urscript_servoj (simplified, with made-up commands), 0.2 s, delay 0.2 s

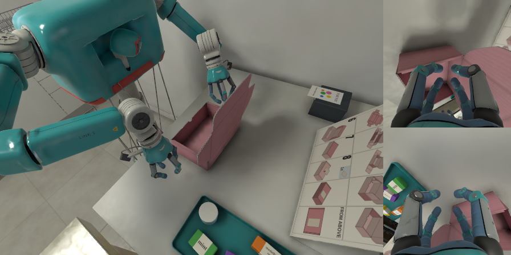R joints 71 55 -78 110 68 -75 -25, 464 -210 109, 22 0 -97, -13 99 -3, 39, tips 0 -26 123, 26 0 123, 0 27 123, -26 0 123. L joints 34 28 -34 118 33 -95 -79, 461 131 125, 45 -22 -86, 68 71 17, 26, tips 0 20 123, 20 0 123, 0 -20 123, -20 0 123. Torso joints 500. Base. Camera 720 -349 605, -45 47 -76, 80 59 -11
right: servoj([1.2345, 0.9585, -1.3647, 1.9258, 1.1882, -1.3043, -0.4291])
right: rq_move(175)
right: set_thumb([0.000, -0.026, 0.123])
right: set_index([0.026, 0.000, 0.123])
right: set_middle([0.000, 0.027, 0.123])
right: set_ring([-0.026, 0.000, 0.123])
left: servoj([0.5910, 0.4963, -0.5959, 2.0678, 0.5737, -1.6535, -1.3843])
left: rq_move(202)
left: set_thumb([0.000, 0.020, 0.123])
left: set_index([0.020, 0.000, 0.123])
left: set_middle([0.000, -0.020, 0.123])
left: set_ring([-0.020, 0.000, 0.123])
set_torso([0.500])
set_base([0.000, 0.000, 0.0000])

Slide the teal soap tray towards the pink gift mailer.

right: servoj([1.1953, 0.9561, -1.3279, 1.7697, 1.2411, -1.2980, -0.3045])
right: rq_move(174)
right: set_thumb([0.000, -0.027, 0.123])
right: set_index([0.027, 0.000, 0.123])
right: set_middle([0.000, 0.026, 0.123])
right: set_ring([-0.027, 0.000, 0.123])
left: servoj([0.5903, 0.4960, -0.5970, 2.0675, 0.5734, -1.6544, -1.3835])
left: set_thumb([0.000, 0.019, 0.123])
